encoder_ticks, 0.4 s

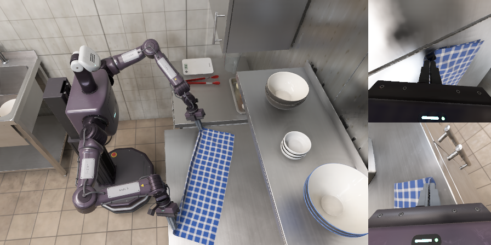R joints 110 93 -122 109 -71 -50 41, 420 -591 881, 28 -65 -70, -78 27 -56, 2. L joints 107 17 -125 84 -32 9 52, 613 -24 882, 32 -40 -86, 85 -29 45, 2. Torso joints 669. Camera 463 -913 2172, 3 59 -81, 100 -8 -2
3302,3106,659,3291,1241,1482,2516,2,3266,2239,631,3005,1685,2147,2636,2,669

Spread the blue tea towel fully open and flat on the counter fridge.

3283,3195,665,3362,1356,1408,2437,1,3261,2331,630,3157,1761,1958,2588,0,670
